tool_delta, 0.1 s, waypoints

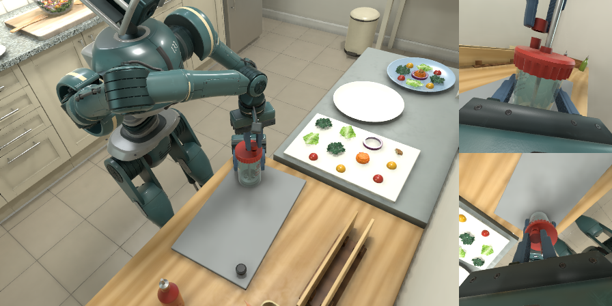R 20 668 696, 0 100 0, -95 0 -30, 21. L 5 768 705, -3 0 -100, -100 0 3, 71. Base. Camera 1715, -5 71 70, 100 7 0

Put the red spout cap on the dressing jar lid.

R500500509500499501479 L500499500499500500484 B499500500
